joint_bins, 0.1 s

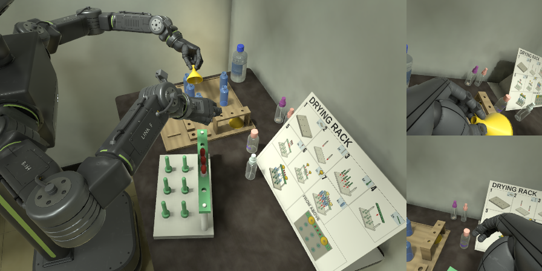R joints 120 60 -111 120 77 -50 85, 519 -150 263, 5 49 -87, 99 -12 -1, 72, tips 12 -3 104, 20 82 105, 5 82 105, -8 34 56, -18 33 50. L joints 57 58 -57 99 104 -38 48, 569 148 196, -10 -89 -44, -99 3 16, 4, tips 13 -30 104, 20 -46 105, 6 -48 105, -8 -36 48, -18 -34 44. Torso joints 637. Base. Camera 383 -762 875, 15 65 -75, 97 -24 -1

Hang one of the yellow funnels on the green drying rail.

121 126 131 128 120 139 141 227 128 128 128 128 128 128 128 128 128 128 128 128 128 128 128 120 127 133 130 138 135 125 0 128 128 128 128 128 128 128 128 128 128 128 128 128 128 128 128 128 128 128
